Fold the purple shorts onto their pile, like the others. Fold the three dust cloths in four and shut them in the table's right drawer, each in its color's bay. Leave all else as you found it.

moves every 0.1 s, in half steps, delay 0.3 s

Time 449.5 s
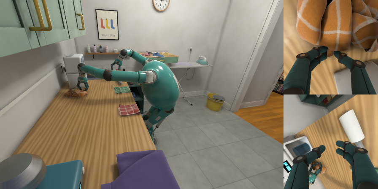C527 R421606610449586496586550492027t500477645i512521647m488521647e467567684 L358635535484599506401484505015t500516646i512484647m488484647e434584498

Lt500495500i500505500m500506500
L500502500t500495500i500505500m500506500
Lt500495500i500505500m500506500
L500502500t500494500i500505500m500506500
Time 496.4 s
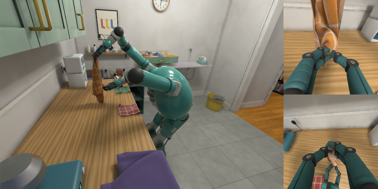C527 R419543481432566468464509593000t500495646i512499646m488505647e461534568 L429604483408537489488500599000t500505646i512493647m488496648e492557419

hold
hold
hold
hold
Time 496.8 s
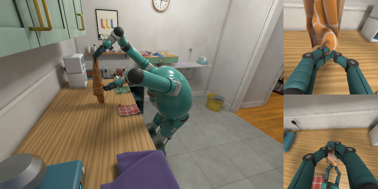C527 R419543481432566468464509593000t500495646i512499646m488505647e461534568 L429604482408537489488500599000t500505646i512493647m488496648e492557419

hold
hold
hold
hold
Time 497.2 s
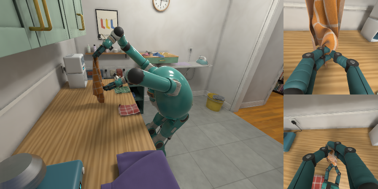C527 R419543481432566468464509593000t500495646i512499646m488505647e461534568 L429604482408537489488500599000t500505646i512493647m488496648e492557419

hold
hold
hold
hold
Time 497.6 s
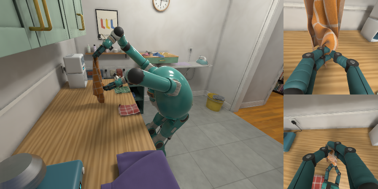C527 R419543481432566468464509593000t500495646i512499646m488505647e461534568 L429604482408537489488500599000t500505646i512493647m488496648e492557419

hold
L504498501t500481489i500516492m500516491
L510496502t500495495i500504496m500503496
L514496503t500514499i500487499m500486499
L518494503t500523500i500480500m500481499
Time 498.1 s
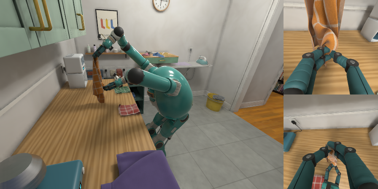C527 R419543481432566468464509593000t500495646i512499646m488505647e461534568 L429604482408537489488500599000t500505646i512493647m488496648e492557419

L520494504t500525501i500479501m500476500
L522494504t500514500i500488500m500486500
L524494504t500504500
L524494503i500499500
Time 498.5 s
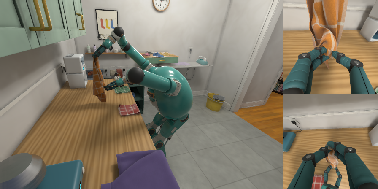C527 R419543481432566468464509593000t500495646i512499646m488505647e461534568 L432603483408537489488500599014t500516645i512484646m488486646e492556419

L522496502
L520496502
L516496501e503490505
L512498500e503490505
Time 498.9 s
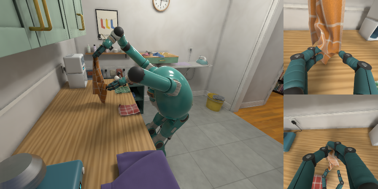C527 R419543481432566468464509593000t500495646i512499646m488505647e461534568 L437602484408537489488500599040t500529646i512472646m488472646e493555419

hold
L502500500
hold
hold
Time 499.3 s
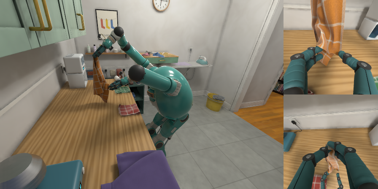C527 R419543481432566468464509593000t500495646i512499646m488505647e461534568 L441601484408537489488500599040t500529646i512472647m488472646e493553420

hold
hold
hold
hold
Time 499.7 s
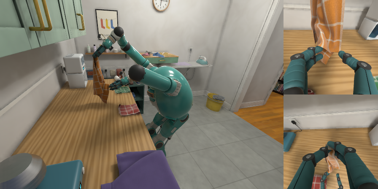C527 R419543481432566468464509593000t500495646i512499646m488505647e461534568 L441601484408537489488500599040t500529646i512472647m488472646e493553420

hold
hold
hold
hold
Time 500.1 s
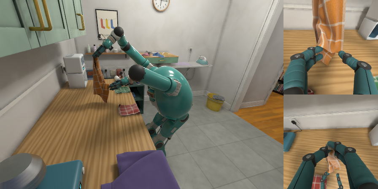C527 R419543481432566468464509593000t500495646i512499646m488505647e461534568 L441601484408537489488500599040t500529646i512472647m488472646e493553420

hold
hold
hold
hold
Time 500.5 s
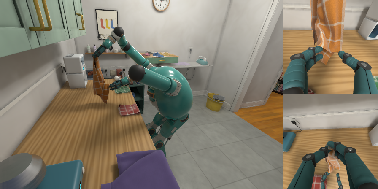C527 R419543481432566468464509593000t500495646i512499646m488505647e461534568 L441601484408537489488500599040t500529646i512472647m488472646e493553420

hold
hold
hold
hold
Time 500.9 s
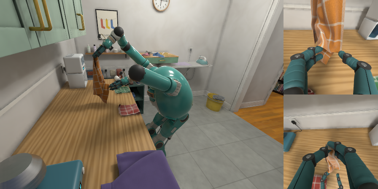C527 R419543481432566468464509593000t500495646i512499646m488505647e461534568 L441601484408537489488500599040t500529646i512472647m488472646e493553420

hold
hold
hold
hold
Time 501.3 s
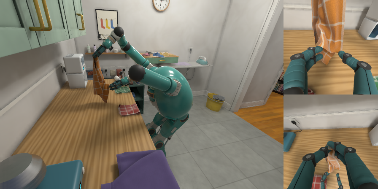C527 R419543481432566468464509593000t500495646i512499646m488505647e461534568 L441601484408537489488500599040t500529646i512472647m488472646e493553420

hold
hold
hold
L506504501
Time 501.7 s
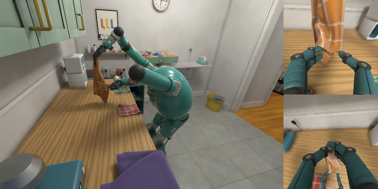C527 R419543481432566468464509593000t500495646i512499646m488505647e461534568 L441601484408537489488500599040t500529646i512472647m488472646e493553420

L512508502
L518512503
L522514504
L521516506
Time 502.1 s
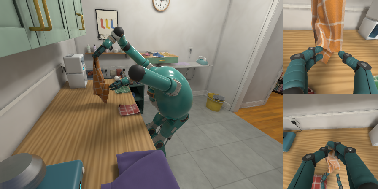C527 R419543481432566468464509593000t500495646i512499646m488505647e461534568 L442601484408537489488500599040t500529646i512472647m488472646e493553420

L521516506
L517514505
L513510505
L507506503
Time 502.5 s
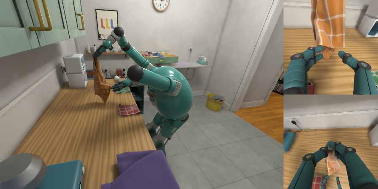C527 R419543481432566468464509593000t500495646i512499646m488505647e461534568 L447605485408537489488500599040t500529646i512472647m488472646e491555422

hold
hold
hold
hold
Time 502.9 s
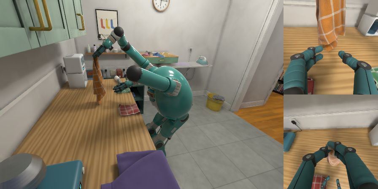C527 R419543481432566468464509593000t500495646i512499646m488505647e461534568 L449607486408537489488500599040t500529646i512472647m488472646e490556425

hold
hold
hold
hold
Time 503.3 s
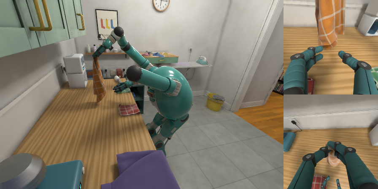C527 R419543481432566468464509593000t500495646i512499646m488505647e461534568 L449607486408537489488500599040t500529646i512472647m488472646e490556425

hold
hold
hold
hold
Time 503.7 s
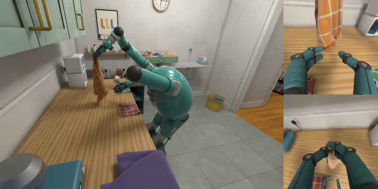C527 R419543481432566468464509593000t500495646i512499646m488505647e461534568 L449607486408537489488500599040t500529646i512472647m488472646e490556425

hold
hold
hold
hold
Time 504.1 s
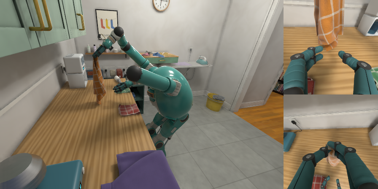C527 R419543481432566468464509593000t500495646i512499646m488505647e461534568 L449606486408537489488500599040t500529646i512472647m488472646e490556425

hold
hold
hold
hold
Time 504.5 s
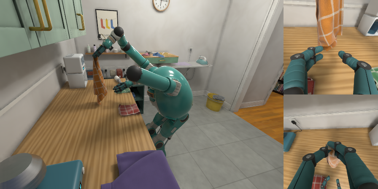C527 R419543481432566468464509593000t500495646i512499646m488505647e461534568 L449606486408537489488500599040t500529646i512472647m488472646e490556425

hold
hold
hold
hold
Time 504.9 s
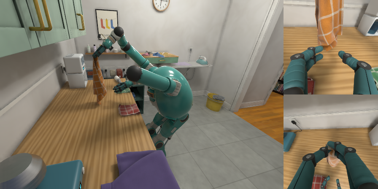C527 R419543481432566468464509593000t500495646i512499646m488505647e461534568 L449606486408537489488500599040t500529646i512472647m488472646e490556425

hold
hold
hold
hold
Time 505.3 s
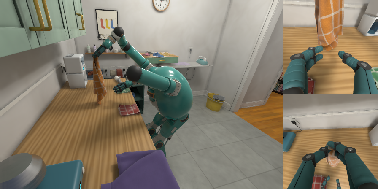C527 R419543481432566468464509593000t500495646i512499646m488505647e461534568 L449606486408537489488500599040t500529646i512472647m488472646e490556425

hold
hold
hold
hold
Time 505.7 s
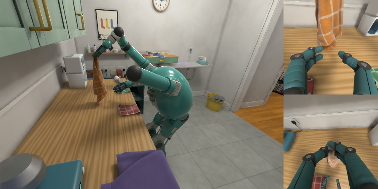C527 R419543481432566468464509593000t500495646i512499646m488505647e461534568 L449606486408537489488500599040t500529646i512472647m488472646e490556425

hold
hold
hold
hold
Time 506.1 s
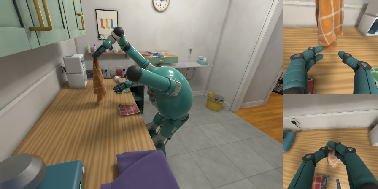C527 R419543481432566468464509593000t500495646i512499646m488505647e461534568 L449606486408537489488500599040t500529646i512472647m488472646e490556425

hold
hold
hold
hold
hold
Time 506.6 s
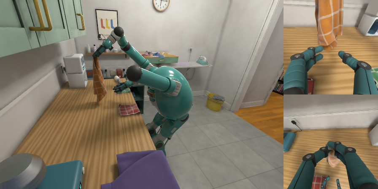C527 R419543481432566468464509593000t500495646i512499646m488505647e461534568 L449606486408537489488500599040t500529646i512472647m488472646e490556425

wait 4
R500500500500502500500 Lt500498500i500502500m500501500
L498500502500498500500
R502500500500504500500 L497498504500496502500t500492498i500506499m500506499e497490516
R502500502500506500500 L497498506500496502500t500498500i500502500m500501500e500482522
R502500500500508500500 L495498507500494502500t500492498i500507499m500506499e498480522
R500500500500508500500 L492498509500494500500t500501501i500500501m500501501e499482528
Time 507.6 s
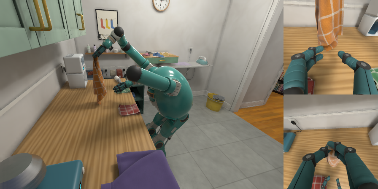C527 R419543481432566468465509593000t500495646i512499646m488505647e461534568 L449606486408537488487500599037t500527645i512474647m488473646e489556425

R500498500500508502500 L492496509500492502500t500502501e496482530
R500498502500510502500 L492498511500492502500i500498500e496486534
R500498500500512500500 L490496512500492502500e497486536
R500498500500514500500 L490496510500490502500e499482536
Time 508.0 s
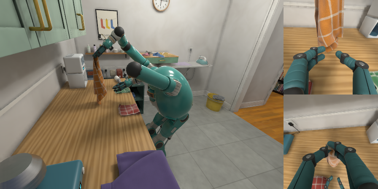C527 R419543481431566472471509595000t500495646i512499646m488505647e462533566 L447606488408536484483500599028t500522645i512478647m488477646e489552430

R502498500500514500500 L488494512498488502500e495492538
R502500500500514500500 L487496514498488502500e491500535
R500500500500514500500 L487496514500488502500e493496535
R500498500500516500500 L487494514499488504500e496490540
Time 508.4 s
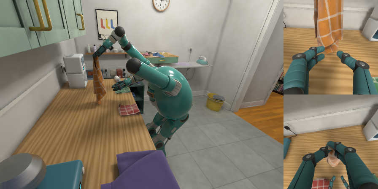C527 R419543481428566479480509598000t500495646i512499646m488505647e463532563 L445605490409534477476500597031t500525646i512476646m488476647e488548438

R502498500500516500500 L487494514499486504500e498490542
R502500500500516500500 L487496516500486502500e500492543
R500498500500516502500 L485496515500488502500e499496538
R500498500500516502500 L485494515497488504500e495504536
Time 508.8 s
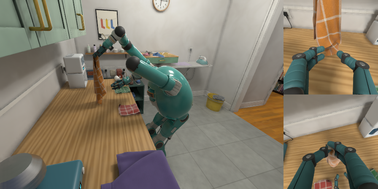C527 R419542481426566487491509599000t500495646i512499646m488505647e465531559 L442604493411532468466501594031t500525646i512476646m488476647e487547446

R500498500500516500500 L485494515497488504500
R500500500500516500500 L487496516500488502500
R502496498500516500500 L487494516500488502500e500500535
R502498498500516500500 L487496514500488502500e505494538
